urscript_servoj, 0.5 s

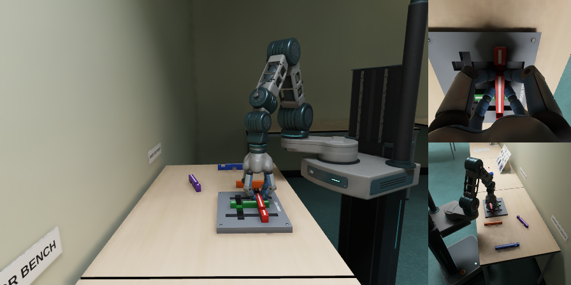R joints 54 -76 16 135 -1 29 -86, 413 -26 43, 0 1 -100, -32 95 1, 28, tips 0 -23 157, 24 0 157, 0 24 157, -23 0 157. Torso joints 525. Base. Camera 896 685 409, -40 -89 -20, -91 41 -3
servoj([0.9436, -1.3344, 0.2862, 2.3519, -0.0108, 0.5041, -1.5017])
rq_move(211)
set_thumb([0.000, -0.023, 0.157])
set_index([0.024, 0.000, 0.157])
set_middle([0.000, 0.024, 0.157])
set_ring([-0.023, 0.000, 0.157])
set_torso([0.525])
set_base([0.000, 0.000, 0.0000])

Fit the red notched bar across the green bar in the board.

servoj([0.9394, -1.3320, 0.3084, 2.3516, -0.0098, 0.4828, -1.5015])
rq_move(208)
set_thumb([0.000, -0.025, 0.157])
set_index([0.026, 0.000, 0.157])
set_middle([0.000, 0.026, 0.157])
set_ring([-0.025, 0.000, 0.157])
set_base([0.000, 0.000, -0.0005])
